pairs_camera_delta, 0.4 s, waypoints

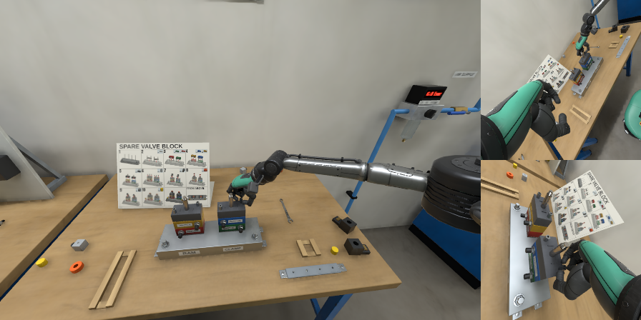R 4 153 600, 1 86 52, -85 -27 46, 5, tips 17 34 106, 18 66 108, 6 44 74, -10 40 66, -21 39 59. L -355 70 178, 0 85 52, -40 47 -78, 12, tips 17 -28 106, 17 -67 108, 6 -44 74, -10 -40 66, -21 -39 59. Base. Camera 601, 1 -85 -52

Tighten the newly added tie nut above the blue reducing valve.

R: position x=-1 y=-1 z=+1 rotation rx=-0.2 ry=-7.2 rz=-4.1 grip=-1 thumb thumb_x=+0 thumb_y=-1 thumb_z=-1 index index_x=+0 index_y=-2 index_z=-1 middle middle_x=+0 middle_y=+0 middle_z=+0 ring ring_x=+0 ring_y=+0 ring_z=+0 little little_x=+0 little_y=+0 little_z=+1 | L: position x=+0 y=+0 z=+0 grip=+1 thumb thumb_x=+0 thumb_y=+0 thumb_z=+0 index index_x=+0 index_y=+0 index_z=+0 middle middle_x=+0 middle_y=+0 middle_z=+1 ring ring_x=+0 ring_y=+0 ring_z=+0 little little_x=+0 little_y=+0 little_z=+0 | base forward=+0 left=+0 turn_left=+0.0
